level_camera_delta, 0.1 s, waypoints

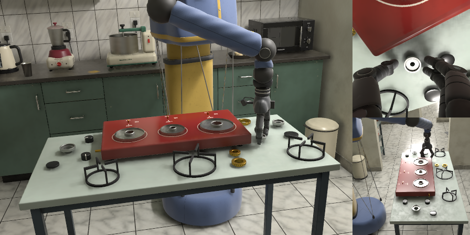R 326 605 1383, 0 100 0, 35 -1 94, 62, tips 0 -43 177, 15 41 178, -15 42 178. Base. Camera 632, -2 34 94, 100 5 0

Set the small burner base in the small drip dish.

R501500500500499500495t500504500i500496500m500496500 B500500500
